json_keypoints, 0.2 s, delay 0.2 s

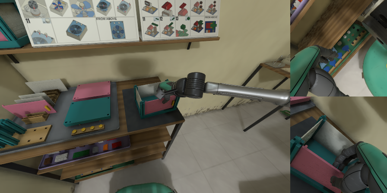R 489 -137 922, 14 2 -99, 96 25 14, 17, tips 14 31 124, 23 62 125, 7 63 125, -10 40 64, -21 39 57. L 68 249 468, 4 6 -100, -99 10 -3, 96, tips 15 12 123, 21 -106 124, 4 -106 125, -13 -107 122, -28 -104 102. Base. Head -6 36. Camera 149 -9 1282, 71 -9 -70, -11 -99 2
{"right": {"points": [472.4, -140.0, 1041.1, 471.7, -142.0, 919.7, 506.7, -132.9, 924.9], "thumb": [14.4, 30.9, 124.5], "index": [23.4, 62.3, 125.0], "middle": [6.7, 62.6, 125.1], "ring": [-9.8, 40.2, 64.1], "little": [-21.4, 38.8, 57.4]}, "left": {"points": [63.9, 241.1, 587.9, 10.7, 254.3, 466.4, 126.0, 242.8, 470.0], "thumb": [15.0, 12.0, 123.1], "index": [21.1, -105.7, 124.2], "middle": [4.0, -106.2, 125.3], "ring": [-12.5, -106.9, 121.6], "little": [-28.2, -104.4, 102.2]}, "base": [0.0, 0.0, 0.000], "head": [-0.106, 0.628]}

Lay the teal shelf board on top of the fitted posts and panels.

{"right": {"points": [472.5, -140.1, 1045.3, 471.8, -142.1, 923.9, 506.7, -133.0, 929.1], "thumb": [14.6, 31.5, 124.2], "index": [23.4, 62.4, 125.0], "middle": [6.7, 62.7, 125.0], "ring": [-9.9, 40.1, 65.6], "little": [-21.4, 38.6, 58.7]}, "left": {"points": [64.0, 241.1, 587.9, 10.7, 254.4, 466.4, 126.1, 242.9, 470.0], "index": [21.1, -105.6, 124.2], "middle": [3.9, -106.2, 125.3]}, "base": [-0.2, -0.2, 0.000]}
